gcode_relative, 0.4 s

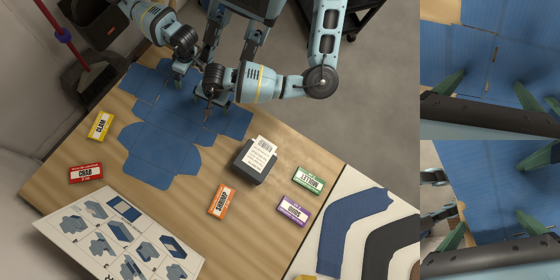R 347 -44 815, 4 0 -100, 100 6 4, 110. L 413 105 815, 0 0 -100, 7 -100 0, 110. Base. Camera 801 265 1766, -27 -10 -96, -48 88 4

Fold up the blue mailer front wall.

T1 G91 G1 X4.1 Y0.5 Z-1.1
